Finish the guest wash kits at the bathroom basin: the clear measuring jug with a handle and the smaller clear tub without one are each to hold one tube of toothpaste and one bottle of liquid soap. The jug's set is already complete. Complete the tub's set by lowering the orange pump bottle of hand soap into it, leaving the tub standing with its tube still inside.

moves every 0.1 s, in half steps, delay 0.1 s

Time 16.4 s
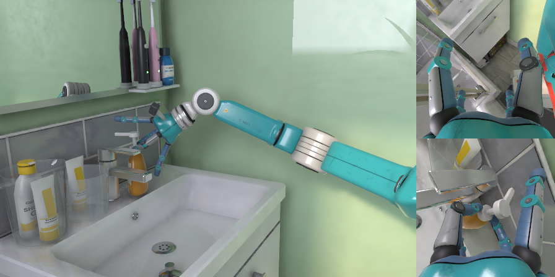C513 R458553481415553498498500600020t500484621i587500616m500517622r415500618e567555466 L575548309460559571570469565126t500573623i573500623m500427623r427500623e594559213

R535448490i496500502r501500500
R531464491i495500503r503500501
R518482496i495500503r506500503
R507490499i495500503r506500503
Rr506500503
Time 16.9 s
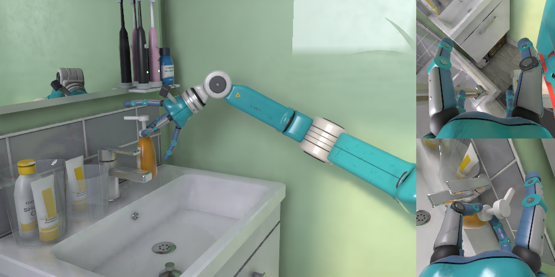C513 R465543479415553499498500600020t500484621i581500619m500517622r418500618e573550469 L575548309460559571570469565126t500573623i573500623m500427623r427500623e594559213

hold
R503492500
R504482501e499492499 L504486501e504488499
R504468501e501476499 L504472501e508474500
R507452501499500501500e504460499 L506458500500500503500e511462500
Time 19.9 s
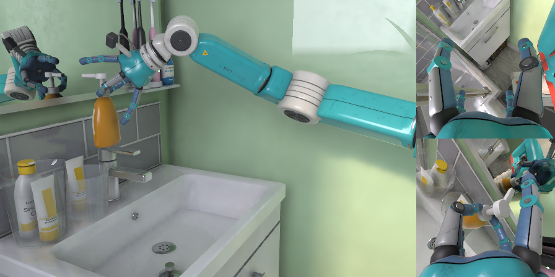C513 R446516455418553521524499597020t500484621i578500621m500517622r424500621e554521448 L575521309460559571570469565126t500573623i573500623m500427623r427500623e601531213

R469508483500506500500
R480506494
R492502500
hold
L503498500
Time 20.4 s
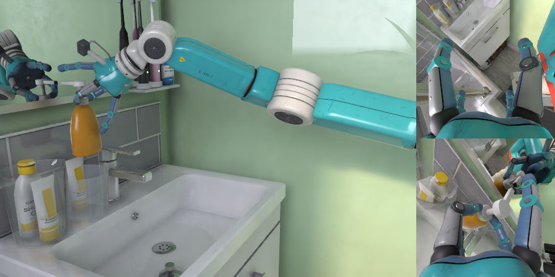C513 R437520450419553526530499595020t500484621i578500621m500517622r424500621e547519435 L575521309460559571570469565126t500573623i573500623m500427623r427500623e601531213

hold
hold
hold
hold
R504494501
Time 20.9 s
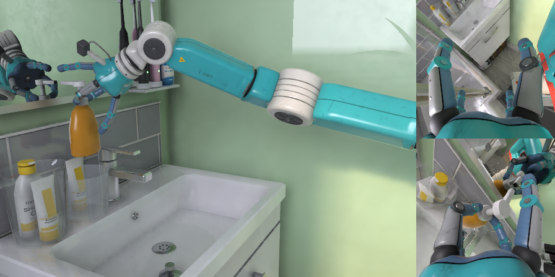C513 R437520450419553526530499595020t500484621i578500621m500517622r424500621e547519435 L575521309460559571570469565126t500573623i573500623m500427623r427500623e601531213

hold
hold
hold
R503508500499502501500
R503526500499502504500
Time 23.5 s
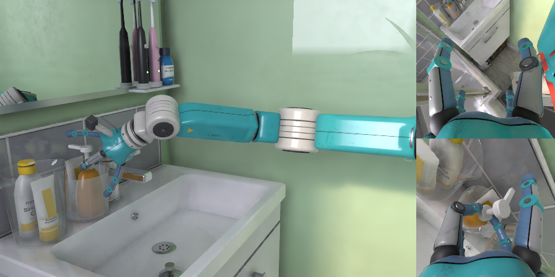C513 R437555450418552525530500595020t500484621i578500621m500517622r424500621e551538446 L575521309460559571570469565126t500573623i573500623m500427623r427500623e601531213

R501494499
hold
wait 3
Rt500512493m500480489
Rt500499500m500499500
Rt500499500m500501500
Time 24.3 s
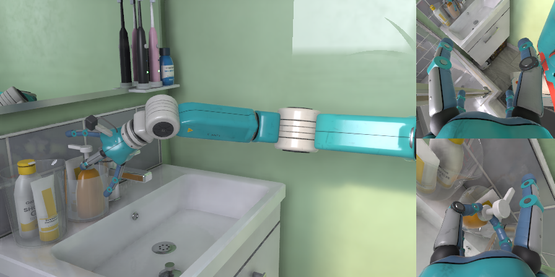C513 R437555450418552525530500595021t500484621i578500621m500518622r424500621e551538446 L575521309460559571570469565126t500573623i573500623m500427623r427500623e601532213

Rt500498500m500503500
R501498501t500497500m500503500
Rt500492501i505500497m500508500r494500497
Rt500490501i510500494m500510500r488500493
Rt500492501i513500491r486500492
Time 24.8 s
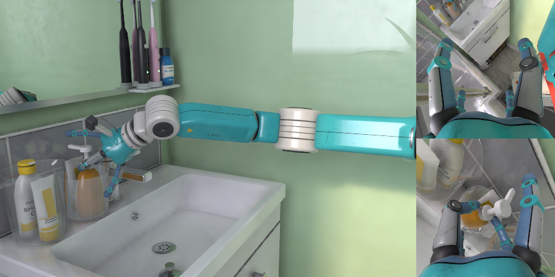C513 R437555450418552525530501595034t500477622i580500620m500524622r421500620e551538446 L575521309460559571570469565126t500573623i573500623m500427623r427500623e601532213

Rt500495501i513500491m500504501r487500491
Ri509500493r491500493
R504490499t500498500i506500495
R511482494r497500497
R523468494501502499500i503500497r498500498
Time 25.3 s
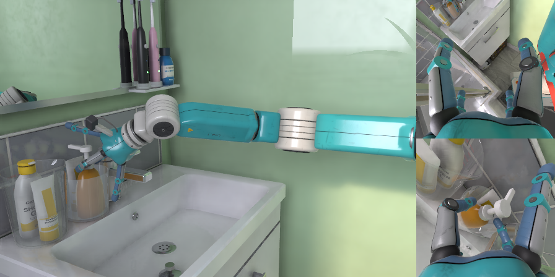C513 R437554450418552525530500595047t500470623i594500611m500530623r405500610e551538446 L575521309460559571570469565126t500573623i573500623m500427623r427500623e601532213

R532454496500502497500
R544440501499500496500
R557428514499500493500i502500498
R564424526497500492500
R562424536494500489500
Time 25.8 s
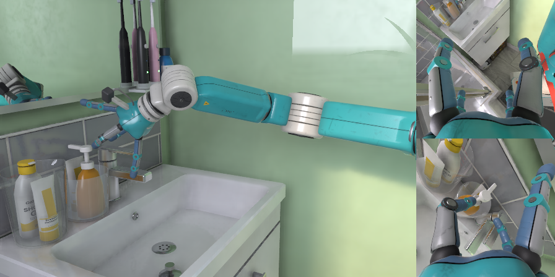C513 R449540451421555526531500595048t500469623i593500611m500530623r404500608e557532454 L575521309460559571570469565126t500573623i573500623m500427623r427500623e601531213

R558430543496500487500
R553436546496500487500i502500498
R544448541496500487500
R533458532497500492500
R520474522500500494500i502500498
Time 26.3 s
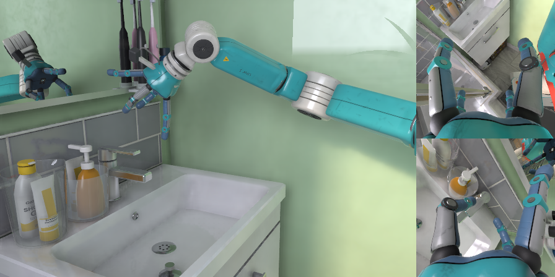C513 R463524462427565523531500595048t500469623i592500612m500530623r404500608e565522461 L575521309460559571570469565126t500573623i573500623m500427623r427500623e601532213

R509486511i504500496
hold
hold
hold
hold
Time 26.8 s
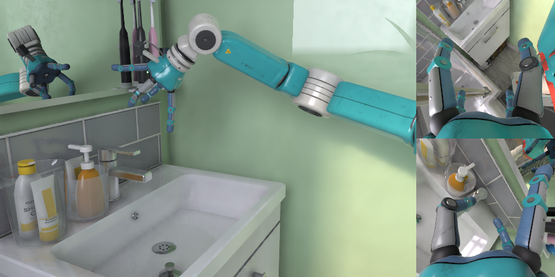C513 R465522464428566523531499595048t500469623i592500612m500530623r404500608e566520461 L575521309460559571570469565126t500573623i573500623m500427623r427500623e601532213

hold
hold
hold
hold
hold
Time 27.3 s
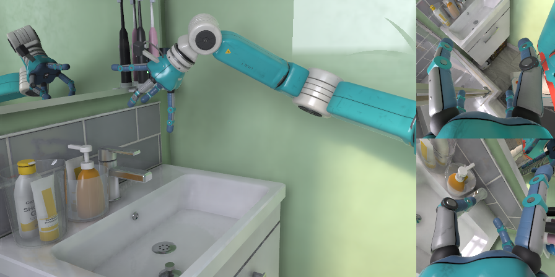C513 R465522464428566523531499595048t500469623i592500612m500530623r404500608e566520461 L575521309460559571570469565126t500573623i573500623m500427623r427500623e601532213

done
